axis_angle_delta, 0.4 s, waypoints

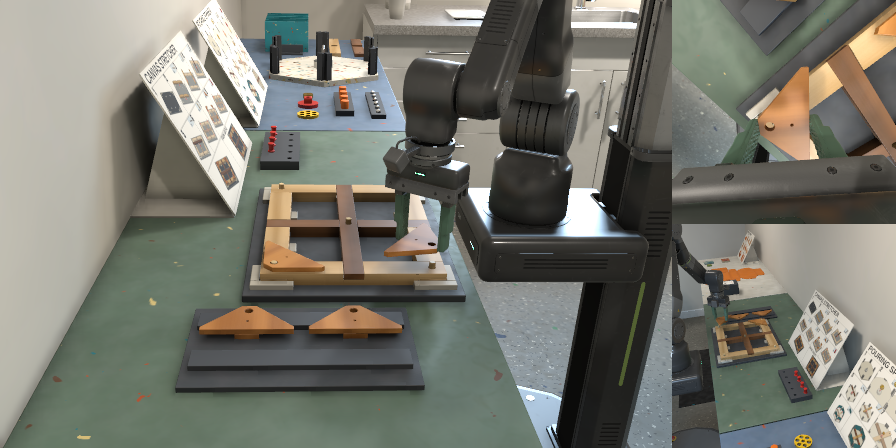R 304 285 936, 1 0 -100, 82 -57 0, 58. Base. Camera 468 1238 1396, -3 -91 -42, -100 3 2

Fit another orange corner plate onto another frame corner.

position: -0.8 -1.7 -1.3; rotation: -0.02 0.02 -1.00 9.9; gripper: 4.8
base: 0.0 0.0 0.0
